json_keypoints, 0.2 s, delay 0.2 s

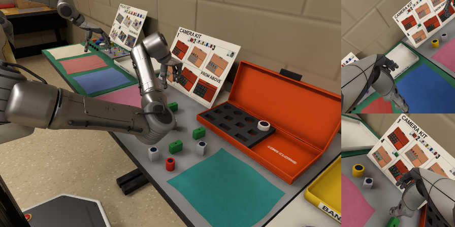R 683 57 107, 0 0 -100, 94 34 0, 65, tips 12 10 134, 26 91 136, 6 91 135, -11 43 71. L 494 485 179, 0 0 -100, -100 0 0, 104, tips 9 10 133, 25 -112 135, 6 -113 135, -11 -113 131. Base. Camera 174 -764 585, 44 71 -56, 85 -53 0
{"right": {"points": [683.7, 57.3, 226.6, 643.2, 43.2, 106.8, 723.1, 71.6, 106.4], "thumb": [12.0, 10.2, 133.8], "index": [25.6, 91.3, 135.6], "middle": [6.4, 91.1, 135.3], "ring": [-10.8, 43.1, 70.9]}, "left": {"points": [493.9, 485.2, 299.0, 431.8, 485.2, 179.1, 555.5, 485.1, 178.9], "thumb": [8.8, 9.9, 133.1], "index": [24.9, -112.5, 134.8], "middle": [6.5, -112.6, 135.3], "ring": [-11.4, -113.3, 131.3]}, "base": [0.0, 0.0, 0.000]}

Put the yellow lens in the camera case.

{"right": {"points": [676.4, 150.6, 224.2, 637.8, 134.5, 104.0, 715.8, 167.4, 104.4], "thumb": [12.1, 10.9, 133.8], "index": [25.5, 90.9, 135.5], "middle": [6.4, 91.0, 135.2], "ring": [-10.8, 43.1, 71.0]}, "left": {"points": [493.7, 484.9, 299.1, 431.7, 484.9, 179.2, 555.4, 485.0, 179.0]}, "base": [0.1, -0.2, 0.000]}
